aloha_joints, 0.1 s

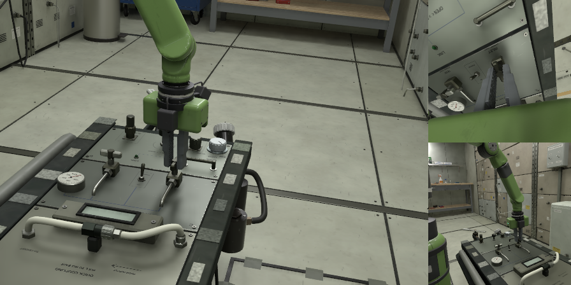R joints -51 116 34 -8 32 -83, 282 352 34, 2 3 -100, 82 58 3, 15. Camera 1059 -128 497, -74 54 -41, 56 83 8
[-0.894, 2.027, 0.591, -0.134, 0.565, -1.444, 0.14]

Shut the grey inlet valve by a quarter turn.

[-0.894, 2.015, 0.620, -0.134, 0.531, -1.278, 0.00]
